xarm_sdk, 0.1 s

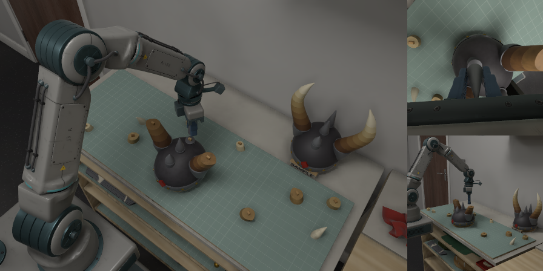R 534 -27 186, -6 -8 -99, -57 -81 10, 25. Base. Camera 9 -441 1042, 49 34 -80, 59 -80 2
arm.set_servo_cartesian([533.8, -27.2, 185.7, 174.1, 0.0, -35.1])
arm.set_gripper_position(193)
base.move(0.0, 0.0, 0.0)

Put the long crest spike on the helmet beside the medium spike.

arm.set_servo_cartesian([535.9, -33.5, 173.7, 179.8, -0.4, -34.2])
arm.set_gripper_position(104)
